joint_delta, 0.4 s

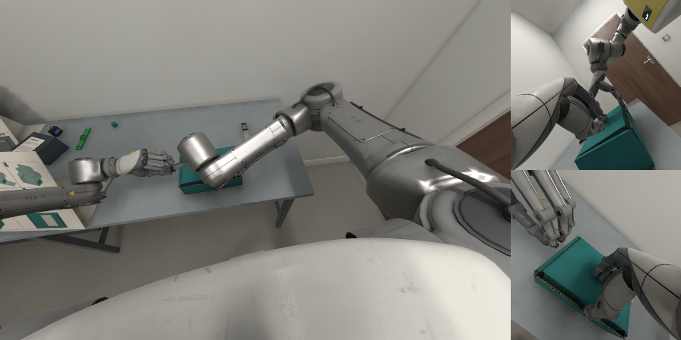R joints 71 23 -90 120 37 -93 112, 494 79 102, -11 0 -99, 99 4 -11, 61, tips 12 12 134, 25 90 135, 6 89 135, -11 90 131. L joints 60 71 -108 98 23 57 30, 506 203 134, 1 -74 -67, -1 67 -74, 11, tips 16 -37 134, 24 -64 135, 6 -64 135, -11 -66 131. Torso joints 785. Base. Head -13 58. Camera 123 -14 649, 52 -13 -85, -23 -97 0

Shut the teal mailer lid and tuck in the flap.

R495497492498488499504501t500500500i500500500m500500500r500499500 L499499500499500502499499t500500500i500500500m500500500 B500500500
